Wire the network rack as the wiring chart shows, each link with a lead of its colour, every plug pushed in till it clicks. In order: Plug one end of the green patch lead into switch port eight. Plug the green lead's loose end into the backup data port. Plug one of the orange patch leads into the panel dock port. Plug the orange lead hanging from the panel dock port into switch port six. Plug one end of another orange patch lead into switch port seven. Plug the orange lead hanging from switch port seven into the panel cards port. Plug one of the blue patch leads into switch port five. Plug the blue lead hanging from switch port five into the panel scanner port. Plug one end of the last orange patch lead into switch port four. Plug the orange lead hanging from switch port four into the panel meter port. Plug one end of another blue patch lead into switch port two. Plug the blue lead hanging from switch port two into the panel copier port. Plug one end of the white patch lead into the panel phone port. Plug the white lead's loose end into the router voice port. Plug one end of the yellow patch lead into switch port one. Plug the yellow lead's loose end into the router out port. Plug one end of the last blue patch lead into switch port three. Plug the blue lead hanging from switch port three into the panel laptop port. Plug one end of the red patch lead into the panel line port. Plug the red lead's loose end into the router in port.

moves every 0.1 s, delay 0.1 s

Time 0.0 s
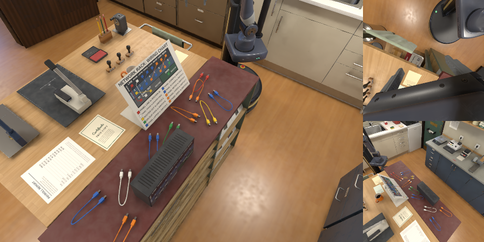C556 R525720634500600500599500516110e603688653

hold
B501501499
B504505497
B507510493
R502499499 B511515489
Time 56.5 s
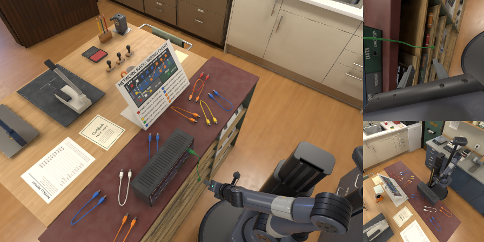C556 R538790360460575553584553488050e613687298

R499506502493508507500
R500503500495505504500
R500501500
R499500500500501501500
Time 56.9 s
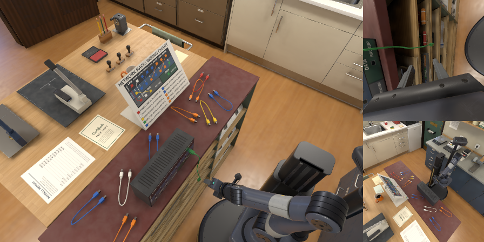C556 R538792361459577550577558474050e610686299

hold
hold
hold
R499502499498501501500
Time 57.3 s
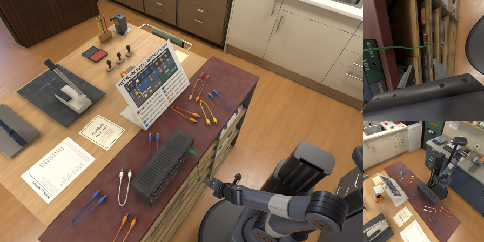C556 R538792361459576550577559474050e610686299

R496506496495503503500
R492510493491505507500
R487515490486509511500
R484519489482513513500
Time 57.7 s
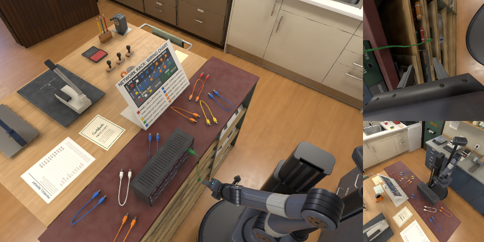C556 R535795359456578545570561463050e607685300

R481522488478517516500
R480522490476522519500
R481522493475526520500
R483522498475530521500
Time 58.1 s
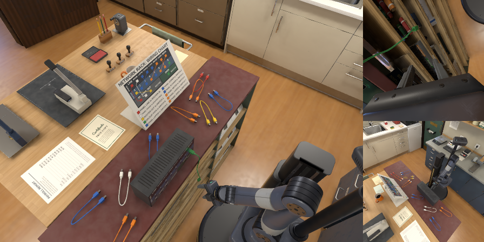C556 R527804354447578533538557427050e594684309

R487522505476533520500
R492521512478535520500
R498521518480537520500
R505520522484537518500
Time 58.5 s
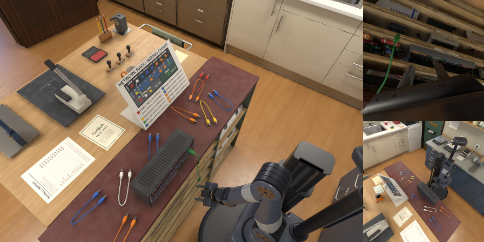C556 R523813358441572535481530407050e576688323

R511519524488535515500
R516517524491532513500
R520515522494529512500
R520512519497525509500
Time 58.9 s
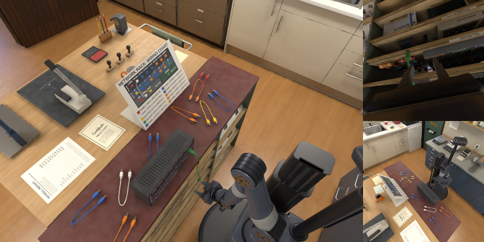C556 R528821368447567552433505426050e561696336

R517509514499519506500
R513506509500513504500
R508503505500507502500
hold
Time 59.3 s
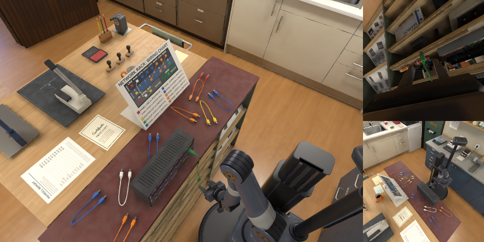C556 R535825373456564563416497445050e553703342

hold
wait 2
R499500499 B499500500
R499500498 B498500500
R498500497 B497500500
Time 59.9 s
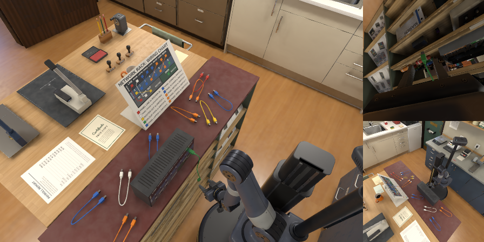C556 R535825374457564563416496446050e552704343

R498500496 B496500500
R497500495 B495500500
R497499495 B494500500
R496499494 B494500500
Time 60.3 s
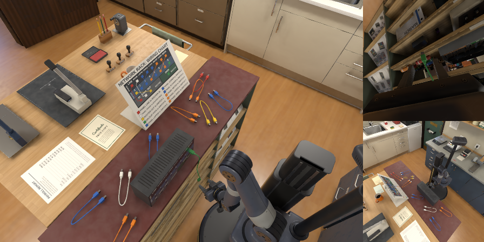C556 R535825374457564563416496446050e552704343

R496500494 B493500500
R495500492 B491500500
R495500492 B490500500
R494500491 B490500500
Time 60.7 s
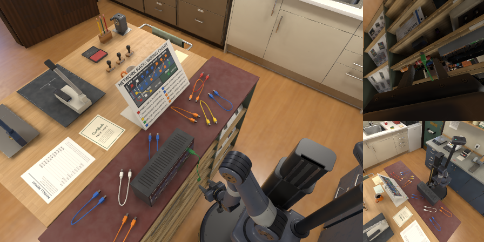C556 R535825373457564563416497446050e552704342

R493500490 B489500500
R493499490 B488500500
R493499490 B488500500
R493500489 B487500500
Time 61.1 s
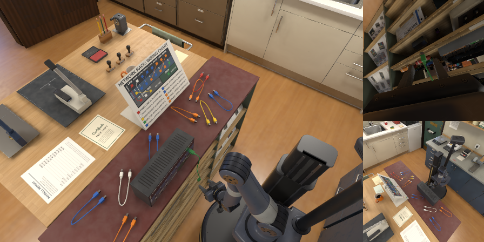C556 R535825373457564563416497446050e551704340

R492500488 B486500500
R492500488 B486500500
R491500487 B485500500
R491500487 B485500500
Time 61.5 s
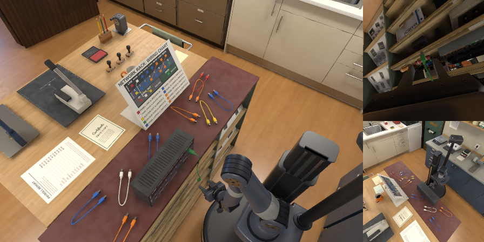C556 R535825373457564563416497446050e552703339

R491500487 B484500500
R491499486 B483500500
R491499486 B483500500
R490500486 B484500500
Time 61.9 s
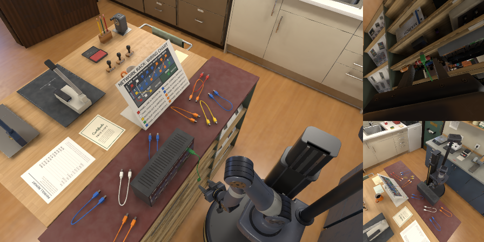C556 R535825373457564563416497446050e555703337

R490500486 B484500500
R490500485 B483500500
R490500485 B482501500
R490500486 B482501500
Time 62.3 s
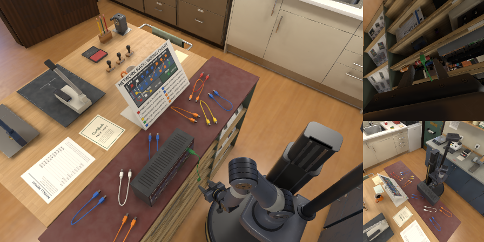C556 R534825373457564563416497446050e558703336

R490499485 B482500500
R490499485 B483499500
R490500485 B483500500
R490500486 B483500500
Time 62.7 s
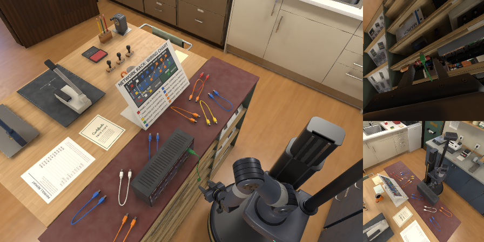C556 R534825373457564563416496446050e562703336

R490500486 B483500500
R490500486 B483500500
R491500487 B484500500
R491500487 B484500500
